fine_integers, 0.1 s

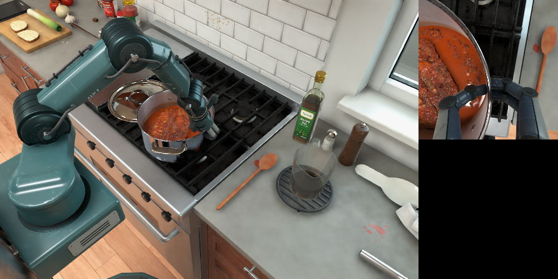R 538 27 127, 32 6 -95, 18 -98 0, 0, tips 0 -7 109, 10 7 110, -10 7 110. Camera 20 -489 900, 48 47 -74, 69 -72 0
53848,2712,12701,-30574,-2732,-5055,0,0,-724,10867,967,690,10959,-967,683,10964

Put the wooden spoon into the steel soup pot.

54069,1786,12683,-30578,-2721,-5059,0,0,561,9664,967,-851,9940,-967,-858,9945
